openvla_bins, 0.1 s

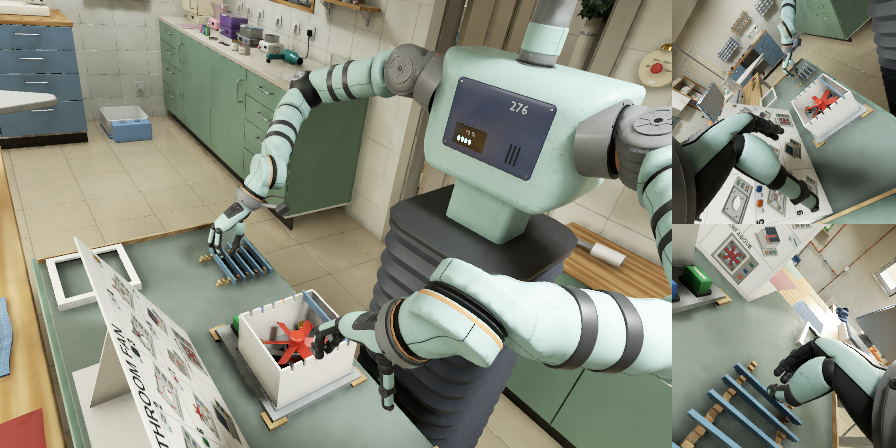R -244 61 988, -14 86 50, -80 19 -56, 12, tips 13 27 105, 18 52 105, 3 51 106. L 22 175 515, -14 85 51, 71 44 -55, 81, tips 13 10 103, 18 -89 104, 3 -90 105. Base. Camera 1512, 14 -85 -51

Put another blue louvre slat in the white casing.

125 131 133 128 128 128 39 128 128 128 128 128 128 128 128 128 128 128 128 128 128 128 255 128 128 128 128 128 128 128 128 128 128 128 128
